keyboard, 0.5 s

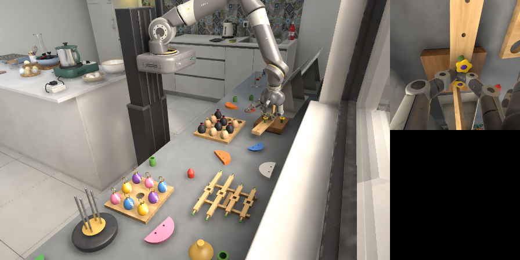R 376 565 1168, 8 96 28, -79 -11 61, 0, tips 0 -9 176, 30 122 160, 0 10 178, -30 118 162. Base. Camera 1451, -2 48 88, 100 3 0

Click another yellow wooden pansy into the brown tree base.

> a2 r3 s3 index 0 -10 7 ring 0 -9 6
